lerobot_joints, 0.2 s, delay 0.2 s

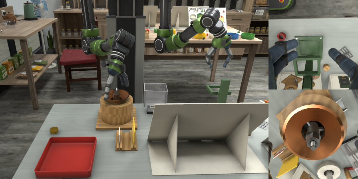R joints -32 1 111 -35 -92 -124, 458 -58 897, -1 0 -100, -85 53 0, 126, tips 0 -84 141, 12 83 142, -12 82 142. L joints 32 -4 133 -30 -99 -143, 345 453 983, 0 0 -100, 13 99 0, 55, tips 0 37 145, 12 -35 146, -12 -36 146. Torso joints 656. Base. Camera 1419 -36 1356, -90 6 -43, 6 100 1
{"right_j1.pos": -32.2, "right_j2.pos": 1.2, "right_j3.pos": 111.4, "right_j4.pos": -35.3, "right_j5.pos": -92.2, "right_j6.pos": -124.1, "right_grip.pos": 100, "right_thumb_x.pos": 0.0, "right_thumb_y.pos": -83.6, "right_thumb_z.pos": 140.6, "right_index_x.pos": 11.5, "right_index_y.pos": 82.5, "right_index_z.pos": 141.7, "right_middle_x.pos": -11.5, "right_middle_y.pos": 82.2, "right_middle_z.pos": 141.9, "left_j1.pos": 32.4, "left_j2.pos": -4.1, "left_j3.pos": 132.9, "left_j4.pos": -30.1, "left_j5.pos": -99.1, "left_j6.pos": -142.5, "left_grip.pos": 44, "left_thumb_x.pos": 0.0, "left_thumb_y.pos": 36.8, "left_thumb_z.pos": 145.3, "left_index_x.pos": 11.5, "left_index_y.pos": -35.4, "left_index_z.pos": 146.5, "left_middle_x.pos": -11.5, "left_middle_y.pos": -35.5, "left_middle_z.pos": 146.5, "t1.pos": 656.4, "forward.pos": 0.0, "left.pos": 0.0, "turn_left.pos": 0.0}

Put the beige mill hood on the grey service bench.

{"right_j1.pos": -32.3, "right_j2.pos": 0.8, "right_j3.pos": 110.0, "right_j4.pos": -35.3, "right_j5.pos": -90.6, "right_j6.pos": -123.0, "right_grip.pos": 100, "right_thumb_x.pos": 0.0, "right_thumb_y.pos": -82.6, "right_thumb_z.pos": 141.6, "right_index_x.pos": 11.5, "right_index_y.pos": 81.5, "right_index_z.pos": 142.7, "right_middle_x.pos": -11.5, "right_middle_y.pos": 81.2, "right_middle_z.pos": 142.9, "left_j1.pos": 32.4, "left_j2.pos": -4.1, "left_j3.pos": 132.9, "left_j4.pos": -30.1, "left_j5.pos": -99.1, "left_j6.pos": -142.5, "left_grip.pos": 44, "left_thumb_x.pos": 0.0, "left_thumb_y.pos": 37.0, "left_thumb_z.pos": 145.3, "left_index_x.pos": 11.5, "left_index_y.pos": -35.8, "left_index_z.pos": 146.3, "left_middle_x.pos": -11.5, "left_middle_y.pos": -35.1, "left_middle_z.pos": 146.5, "t1.pos": 656.4, "forward.pos": 0.0, "left.pos": 0.0, "turn_left.pos": 0.0}
